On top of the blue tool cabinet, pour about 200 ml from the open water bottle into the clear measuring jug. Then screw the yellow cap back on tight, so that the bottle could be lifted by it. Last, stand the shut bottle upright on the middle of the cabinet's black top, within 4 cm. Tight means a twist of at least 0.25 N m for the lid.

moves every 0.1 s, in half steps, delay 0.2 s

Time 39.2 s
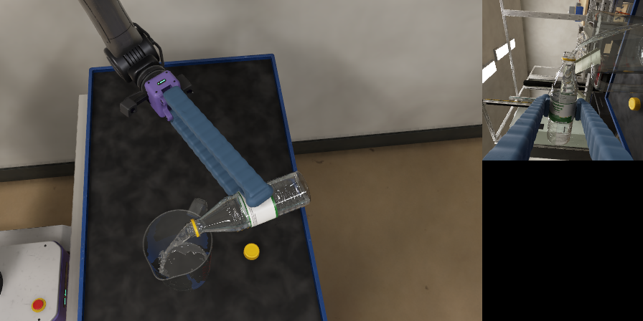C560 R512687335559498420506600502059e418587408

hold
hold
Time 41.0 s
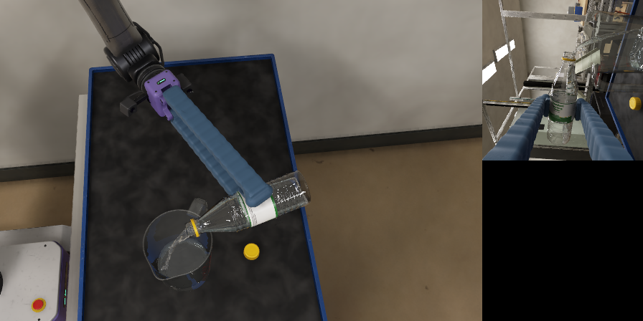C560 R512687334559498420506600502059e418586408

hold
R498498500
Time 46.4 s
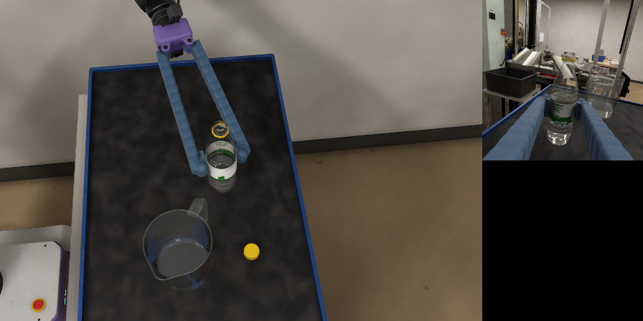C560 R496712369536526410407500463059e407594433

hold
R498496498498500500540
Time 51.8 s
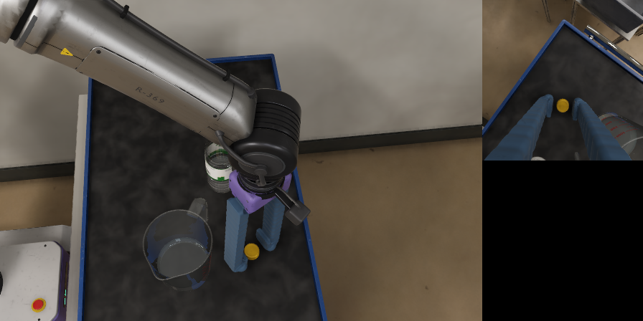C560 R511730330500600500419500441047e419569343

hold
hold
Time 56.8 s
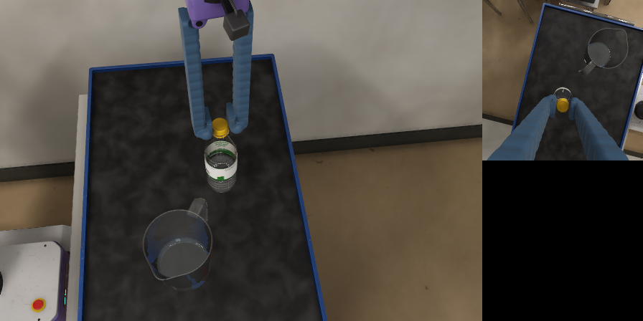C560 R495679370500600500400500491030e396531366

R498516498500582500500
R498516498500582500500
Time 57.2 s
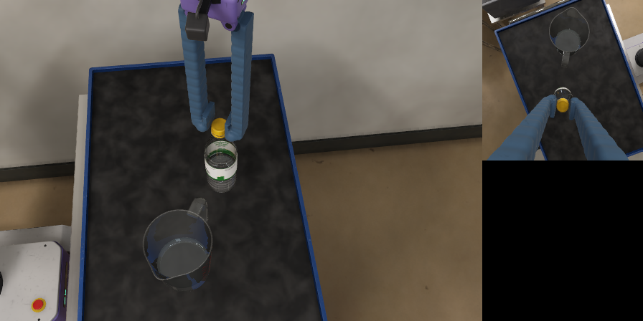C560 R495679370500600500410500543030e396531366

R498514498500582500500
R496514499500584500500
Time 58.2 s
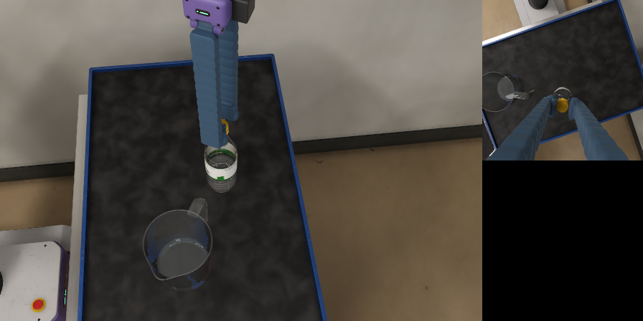C560 R495679370501600500541499591030e396531365

R496516501500570500500
R496518501500554500500
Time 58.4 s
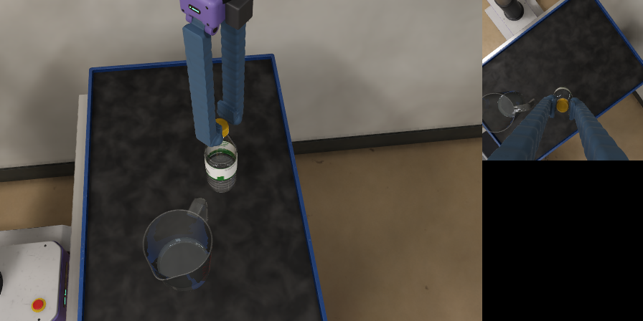C560 R495679370501600500572500570030e396531366

R496522501500542500500
R496526501500538502500
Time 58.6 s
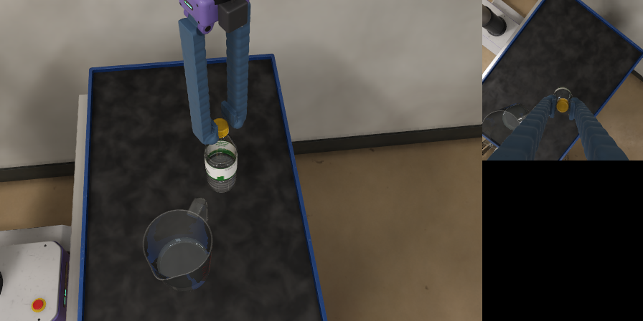C560 R495679370501600500582499557030e396531366

R496530501500538502500
R496534501500538500500
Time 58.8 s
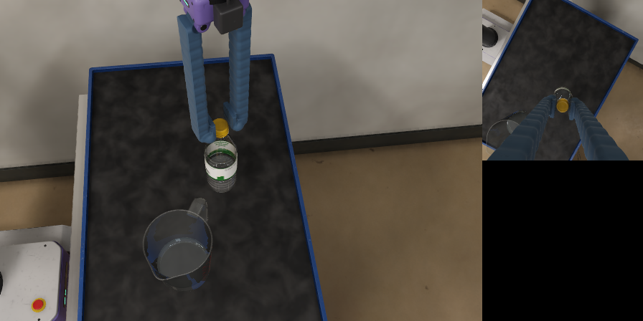C560 R495679370501600500590499544030e396531366

R496538501500538500500
R496542501500538502500
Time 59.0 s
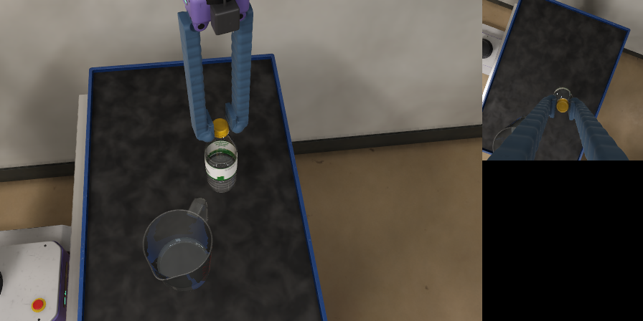C560 R495679370501600500595499531030e396531366

R498544500500546502500
R496544501500560500500
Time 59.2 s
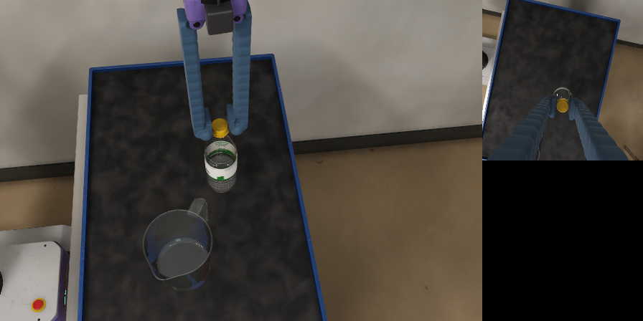C560 R495679370501600500599499514030e396531366

R496544501500570500500
R496544501500574502500
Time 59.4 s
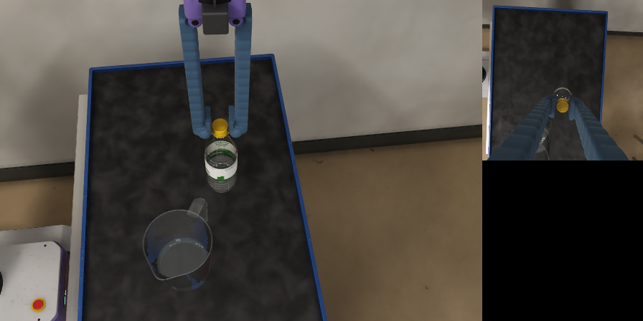C560 R495679370501600500600499493030e396531366

R498544500500574502500
R498544500500574500500
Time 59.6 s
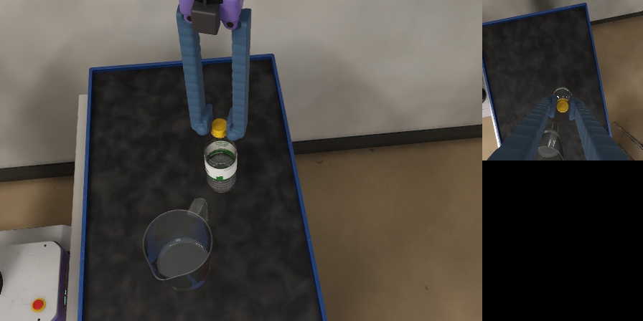C560 R495679370501600500596499473030e396531366

R496544499500568500500
R496544499500560502500
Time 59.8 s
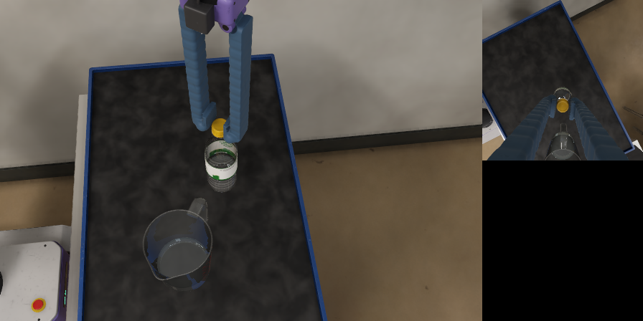C560 R495679370501600500586499448030e396531366

R496544501500542502500
hold
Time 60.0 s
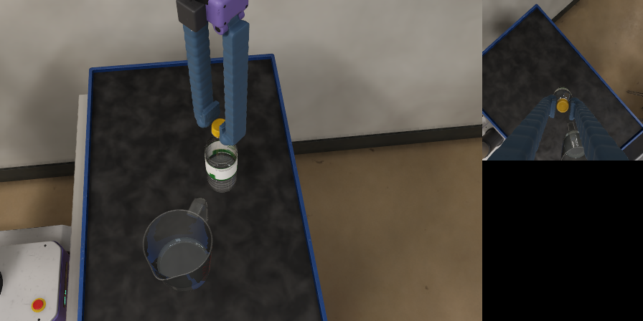C560 R495679370501600500567499426030e396531366

hold
hold
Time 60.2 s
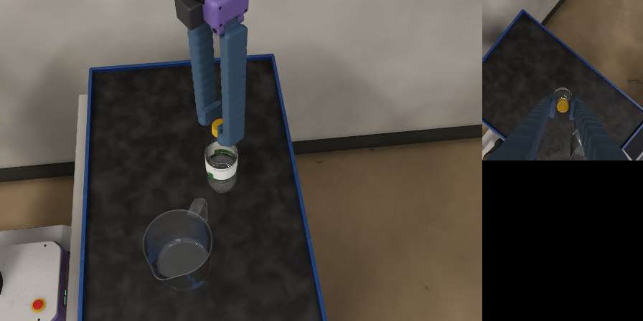C560 R495679370501600500562499422030e396531366

R494528499
R488512500
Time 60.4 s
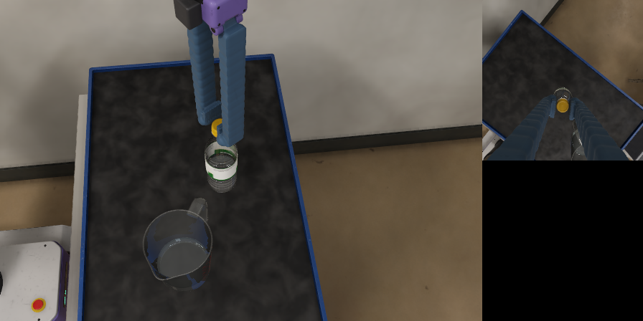C560 R495679370501600500562499422030e396531366

R476494500
R459478498
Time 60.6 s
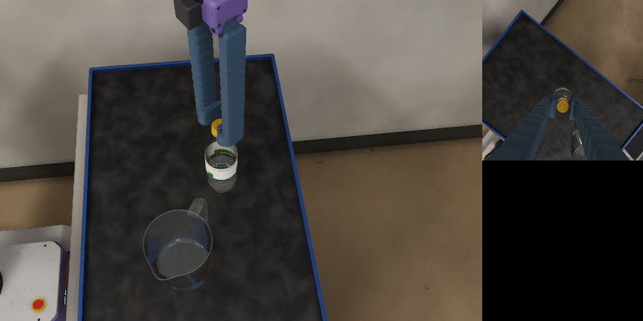C560 R495679370501600500562499421030e395530365

R449470498
R445476496
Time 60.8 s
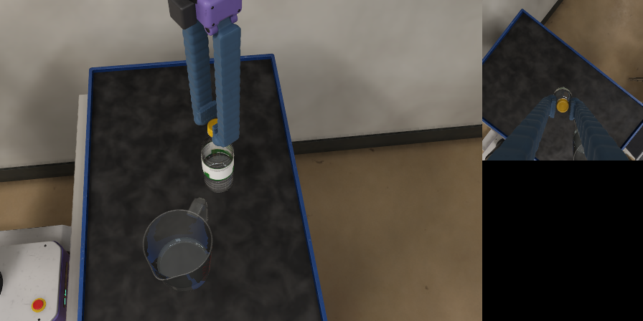C560 R492679370501600500561500421030e394529366

R449494496
R459508496
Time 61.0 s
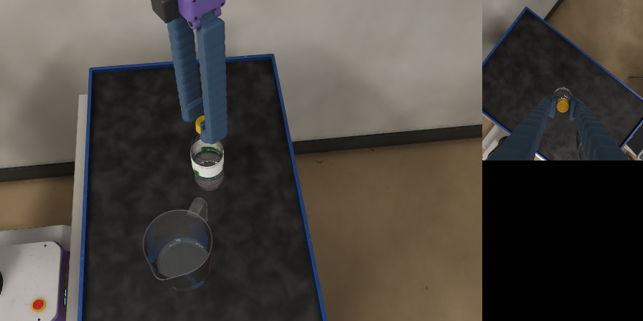C560 R485676370501600500561499421030e387522365

R473514498
R488512500
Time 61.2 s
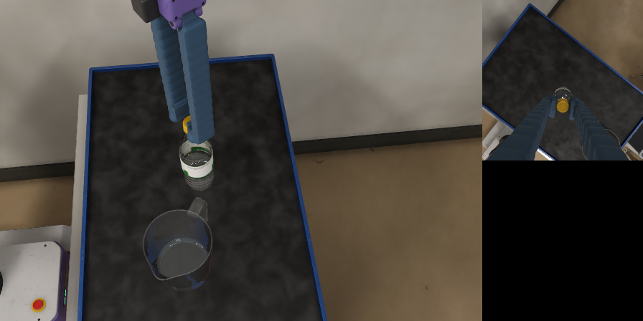C560 R481677369501600500561499421030e386520365

hold
hold
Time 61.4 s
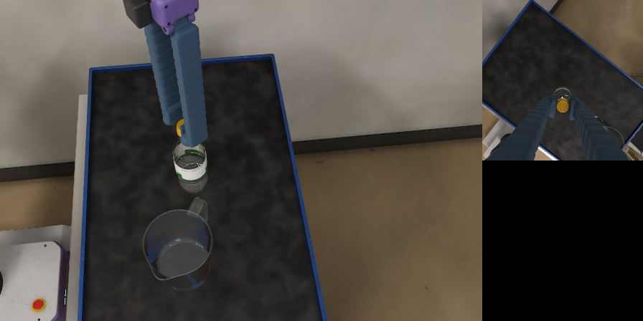C560 R479679369500600500561500421030e385520365

R496496499
hold
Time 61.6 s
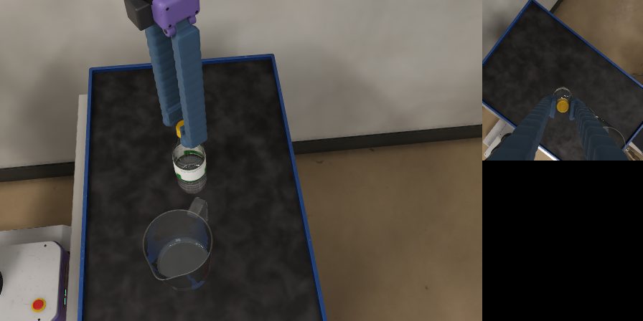C560 R479679369500600500561500421030e385520365

hold
R498498500500500500530
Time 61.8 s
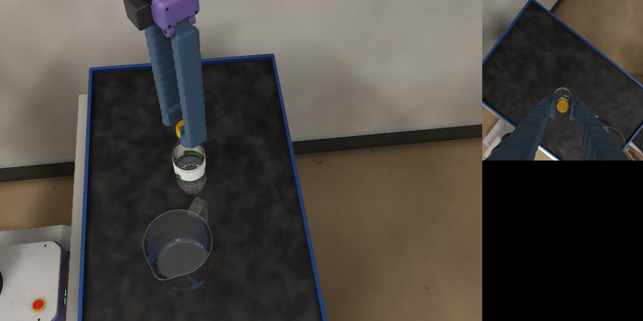C560 R479679369500600500561500421030e385520365

hold
hold
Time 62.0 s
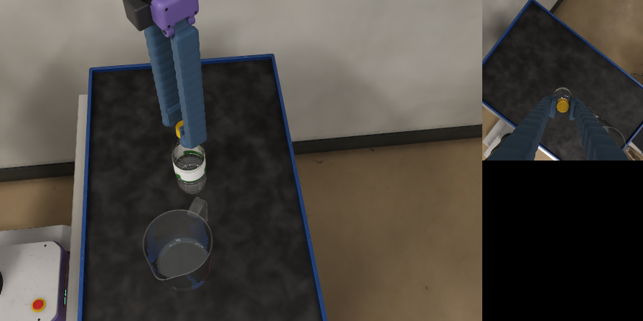C560 R479679369500600500561500421030e385520365

hold
R498492500500500500507
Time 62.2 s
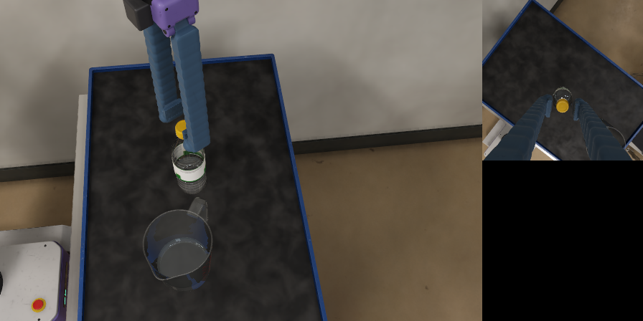C560 R479680369500600500561500421060e385520365

R498472500
R498450500500500500510
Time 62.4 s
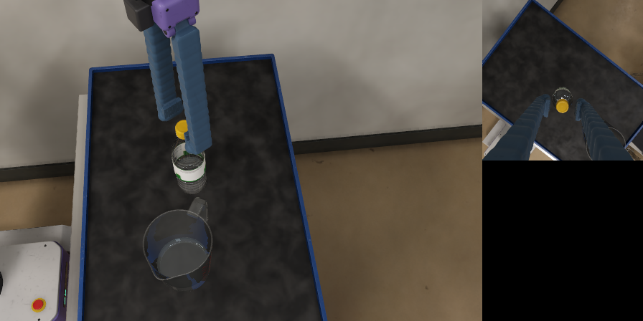C560 R479680369500600500561500421065e385520365

R498430500
R498420498500500500508
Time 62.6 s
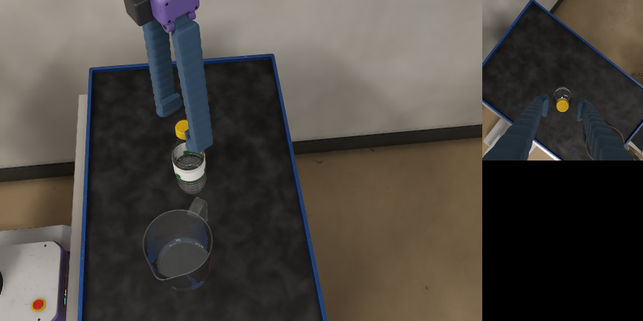C560 R479676369500600500561500421072e385519365

R498420498
R498426500500500500505
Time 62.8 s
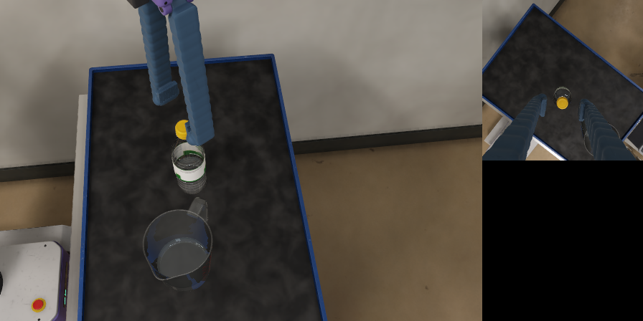C560 R479666369500600500561500421085e380516365

R498438500
R498452500
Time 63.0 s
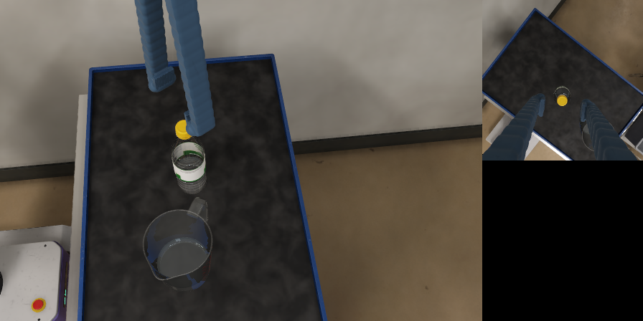C560 R479658369501600500561500421090e378513365

R498474500
R500490500
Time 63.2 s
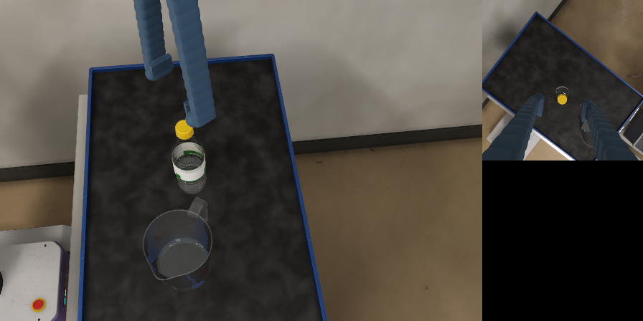C560 R479653369501600500561499421090e376512365

R498496500
hold
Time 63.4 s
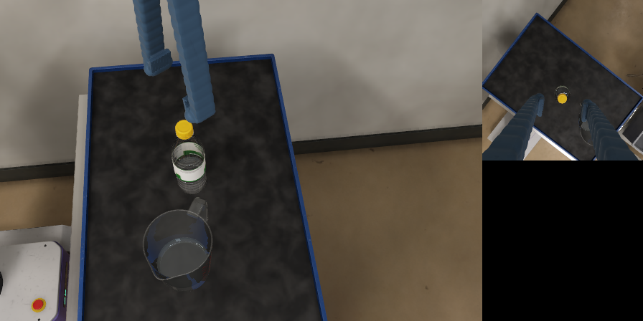C560 R479652369501600500561500421090e376512365

hold
hold
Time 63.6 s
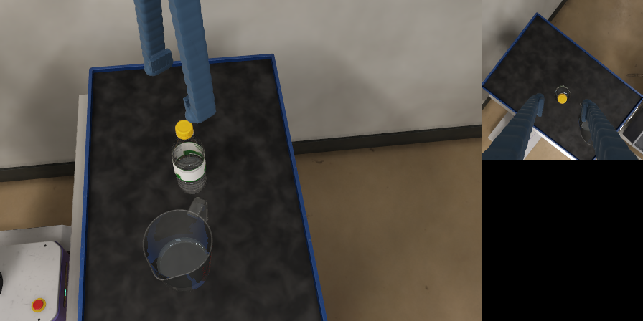C560 R479652369500600500561500421090e376512365

hold
hold
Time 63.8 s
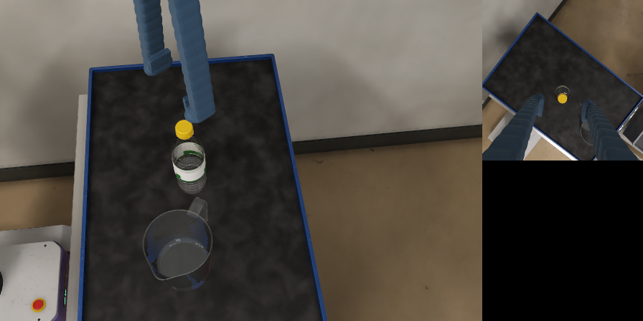C560 R479652369500600500561500421090e376512365

hold
hold
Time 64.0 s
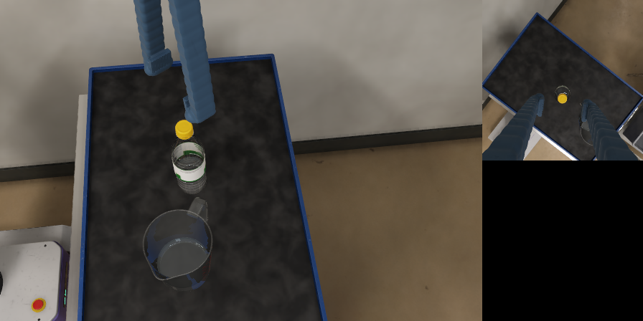C560 R479652369500600500561500421090e376512365

hold
hold
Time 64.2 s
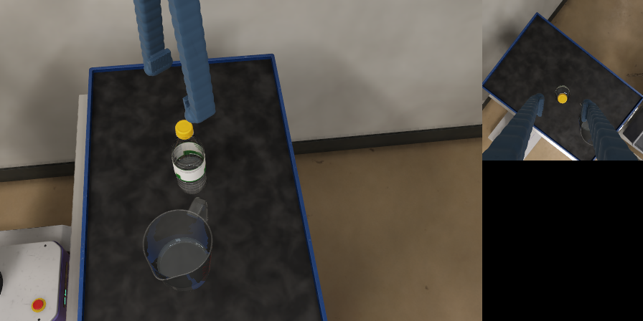C560 R479652369500600500561500421090e376512365

hold
hold
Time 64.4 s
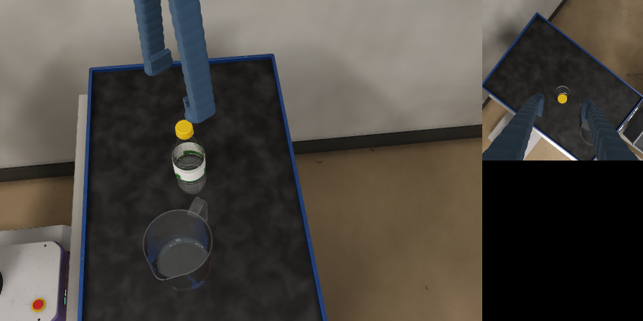C560 R479652369500600500561500421090e376512365

hold
hold
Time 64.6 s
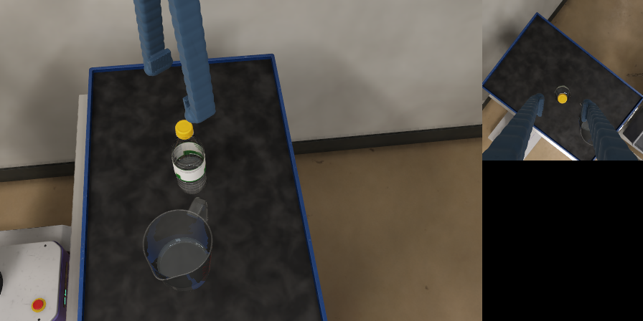C560 R479652369500600500561500421090e376512365

hold
hold
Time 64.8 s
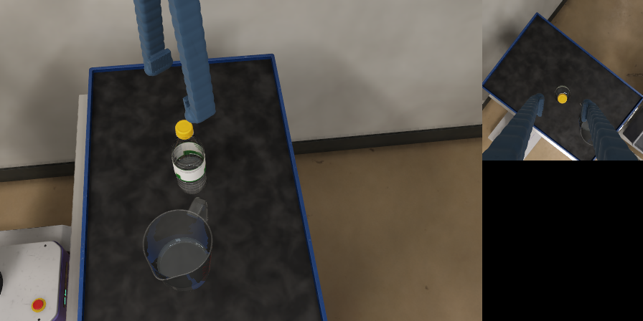C560 R479652369500600500561500421090e376512365

hold
